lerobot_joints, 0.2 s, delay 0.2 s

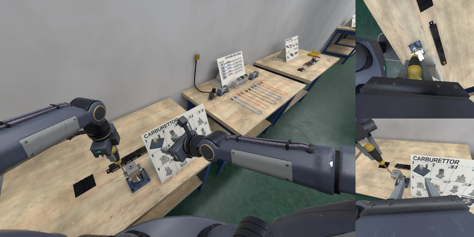R joints -37 2 -3 131 -6 10 -15, 376 9 324, 51 57 -64, 75 -67 0, 54. L joints -7 2 3 110 -21 72 111, 359 226 303, 0 0 -100, 100 6 0, 29. Torso joints 593. Base. Camera 54 -5 772, 72 -5 -69, -6 -100 0
{"right_j1.pos": -36.9, "right_j2.pos": 2.1, "right_j3.pos": -3.3, "right_j4.pos": 130.7, "right_j5.pos": -5.6, "right_j6.pos": 10.4, "right_j7.pos": -15.3, "right_grip.pos": 49, "left_j1.pos": -7.2, "left_j2.pos": 2.3, "left_j3.pos": 3.2, "left_j4.pos": 110.4, "left_j5.pos": -21.1, "left_j6.pos": 72.1, "left_j7.pos": 111.2, "left_grip.pos": 26, "t1.pos": 593.0, "forward.pos": 0.0, "left.pos": 0.0, "turn_left.pos": 0.0}

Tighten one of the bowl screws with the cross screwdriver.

{"right_j1.pos": -36.9, "right_j2.pos": 2.2, "right_j3.pos": -3.3, "right_j4.pos": 130.6, "right_j5.pos": -5.6, "right_j6.pos": 10.4, "right_j7.pos": -15.3, "right_grip.pos": 49, "left_j1.pos": -6.7, "left_j2.pos": 2.7, "left_j3.pos": 3.3, "left_j4.pos": 110.9, "left_j5.pos": -21.2, "left_j6.pos": 71.2, "left_j7.pos": 100.2, "left_grip.pos": 0, "t1.pos": 592.9, "forward.pos": 0.0, "left.pos": 0.0, "turn_left.pos": 0.0}
